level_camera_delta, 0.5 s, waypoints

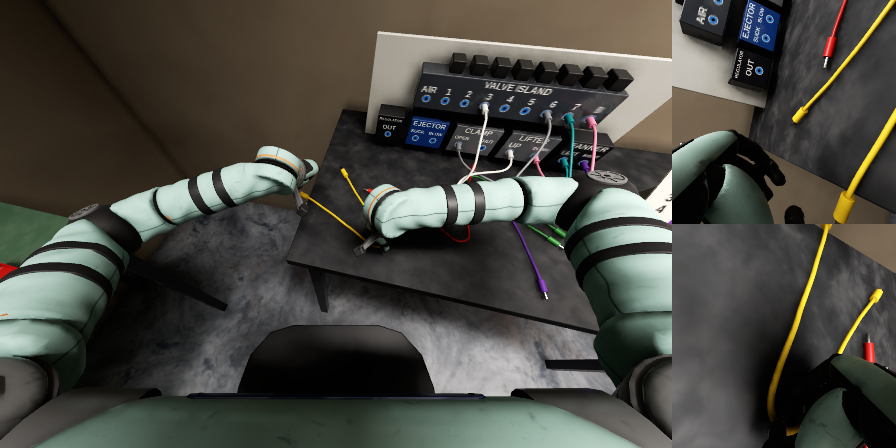R 116 510 247, 36 89 -29, -28 40 87, 0, tips 14 30 92, 16 43 92, 5 38 53. L -86 449 405, -29 91 30, -63 5 -77, 12, tips 14 -22 90, 14 -57 91, 6 -36 62. Base. Head 0 52. Camera 519, 0 85 52, 100 0 0

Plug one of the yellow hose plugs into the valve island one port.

R500500500500500500501t501510494i502491494m500500500 L493571513490502489498t500499501i500501501m500500501 B500500500
